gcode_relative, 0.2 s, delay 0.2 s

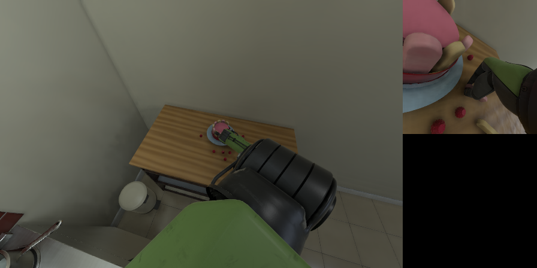R 274 -529 896, -21 2 -98, -9 -100 0, 2, tips 15 35 125, 16 60 126, 7 44 68, -10 41 60. Base. Camera 103 -50 1689, 42 -40 -82, -68 -73 0

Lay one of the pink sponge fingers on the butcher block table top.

G91 G1 X-0.4 Y-0.4 Z20.5 A-1.7 B1.0 C-2.0 S12.0
M100 (thumb) -0.1 -5.5 -0.1
M100 (index) -0.9 4.1 -0.2
M100 (middle) 0.1 0.2 2.7
M100 (ring) 0.0 -1.0 2.9
